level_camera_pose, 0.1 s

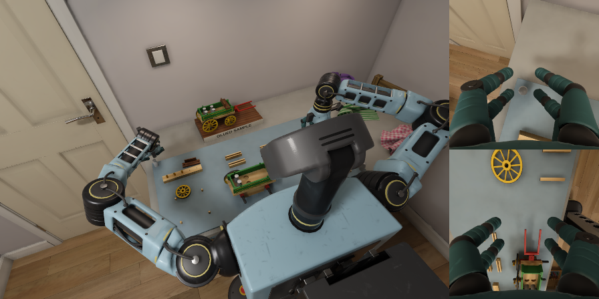R 299 644 635, 0 100 0, 35 0 -94, 64, tips 19 -40 131, 19 41 131, -19 40 131, -19 -40 131. L -399 734 677, -32 83 46, 82 0 57, 30, tips 19 23 131, 19 -23 131, -19 -23 131, -19 23 131. Base. Camera 1629, -6 74 67, 100 8 0
R575661409500600500535500406064t500500500i500500500m500500500r500500500 L400684419468583546582500557030t500500500i500500500m500500500r500500500 B500500500

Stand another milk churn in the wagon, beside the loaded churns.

Rt500499500r500499500 L399686420468582547583500556030
